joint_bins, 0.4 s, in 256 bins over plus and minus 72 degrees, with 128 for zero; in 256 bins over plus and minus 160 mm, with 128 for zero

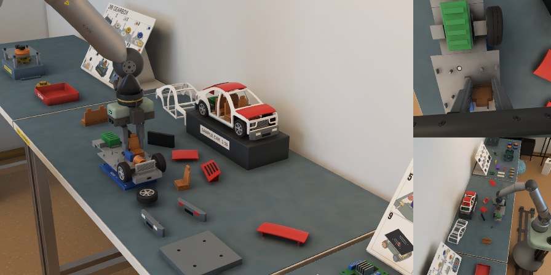R joints 8 26 -10 114 7 40 -111, 484 -126 74, 0 0 -100, 100 0 0, 31. Torso joints 525. Base. Camera -83 -1351 671, 50 77 -39, 84 -54 0

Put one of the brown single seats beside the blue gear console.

128 128 128 128 128 128 128 106 128 128 128 128
